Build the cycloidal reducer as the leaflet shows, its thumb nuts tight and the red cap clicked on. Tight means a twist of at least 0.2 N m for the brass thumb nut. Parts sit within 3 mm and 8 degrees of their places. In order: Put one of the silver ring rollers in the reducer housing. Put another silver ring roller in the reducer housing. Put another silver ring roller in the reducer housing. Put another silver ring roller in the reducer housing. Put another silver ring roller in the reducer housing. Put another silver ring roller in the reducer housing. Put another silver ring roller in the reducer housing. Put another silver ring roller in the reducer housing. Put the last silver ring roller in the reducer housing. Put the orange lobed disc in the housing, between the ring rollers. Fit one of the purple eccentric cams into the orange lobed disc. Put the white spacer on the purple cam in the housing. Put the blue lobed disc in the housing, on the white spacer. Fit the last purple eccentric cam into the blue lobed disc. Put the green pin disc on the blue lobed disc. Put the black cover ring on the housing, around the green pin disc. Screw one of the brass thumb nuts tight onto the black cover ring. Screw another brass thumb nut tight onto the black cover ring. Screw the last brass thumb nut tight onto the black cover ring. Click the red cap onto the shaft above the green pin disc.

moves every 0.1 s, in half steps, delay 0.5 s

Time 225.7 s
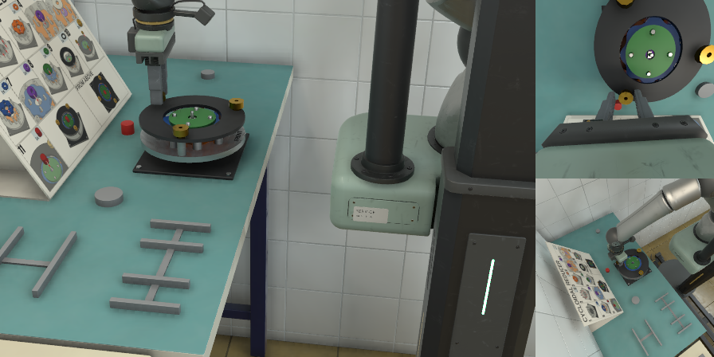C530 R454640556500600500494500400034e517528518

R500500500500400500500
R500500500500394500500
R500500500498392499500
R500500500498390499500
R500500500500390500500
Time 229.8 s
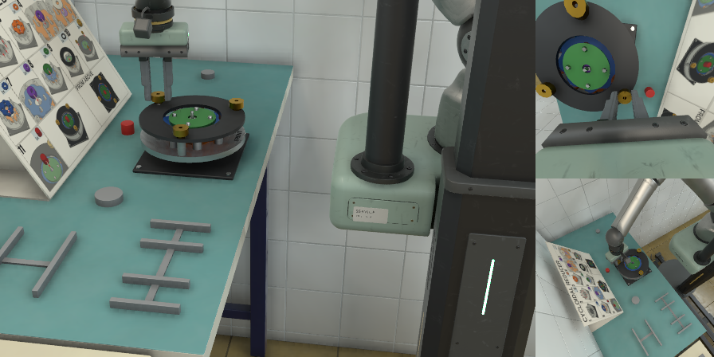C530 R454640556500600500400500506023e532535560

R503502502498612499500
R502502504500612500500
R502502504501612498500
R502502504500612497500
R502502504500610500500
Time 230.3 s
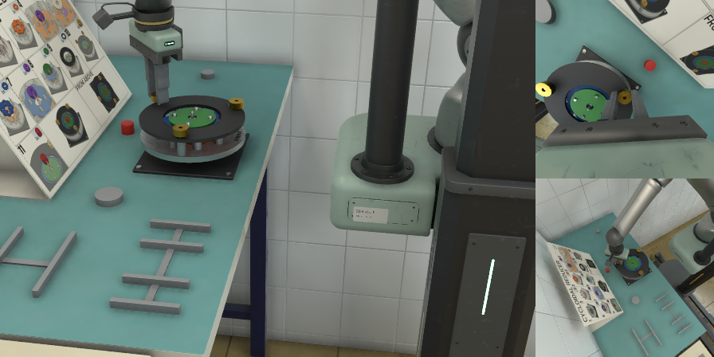C530 R454640556500600500454500589023e529530550

R502502504501610498500
R502502504501612498500
R502502504501612498500
R502502504501612498500
R502502504501612498500
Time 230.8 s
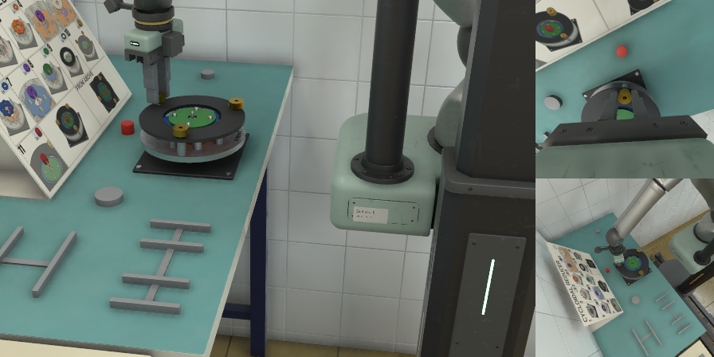C530 R454640556500600499554501584023e525527541

R502502504501610498500
R502502504501610498500
R502502504501612498500
R502502504501612498500
R502502504501610498500
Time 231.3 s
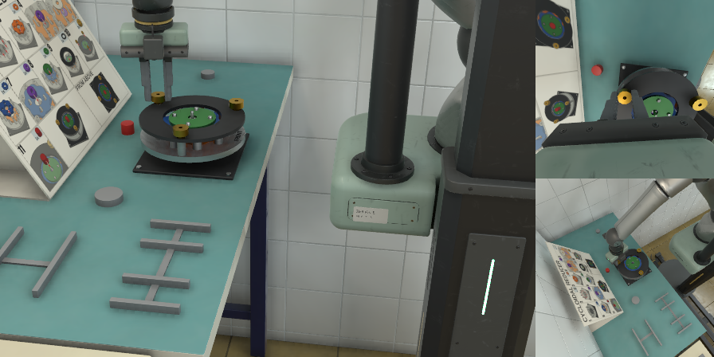C530 R454640556500600500600500497023e522526532

R502502504501596498500
R502502504500576500511
R503502502500544500500
hold
R500500500
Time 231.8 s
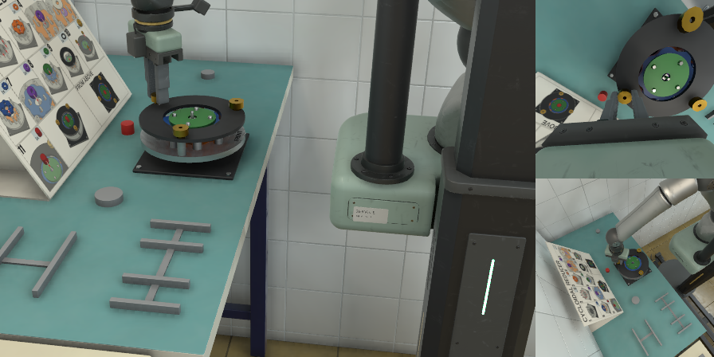C530 R454640556500600500549500413023e519527523

R500500500501496498500
R500500500500470500500
R500500500500440500500
R500498503500416500500
R498498499500398500500
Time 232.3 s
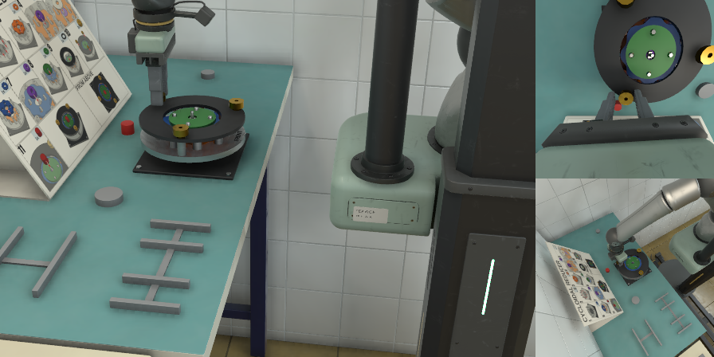C530 R455640556500600500495500400034e517528518

R500500500500392500500
R500500500500390500500
R500500500498390499500
R500500500498390499500
R500500500500390500500
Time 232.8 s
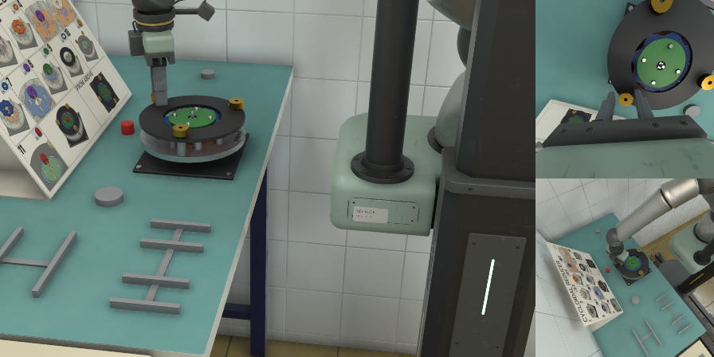C530 R455640556500600500535500406034e518527521

R500500500500390500500
R500500500500392500500
R500502500500392500500
R501500498498390499500
R500500500498390499500
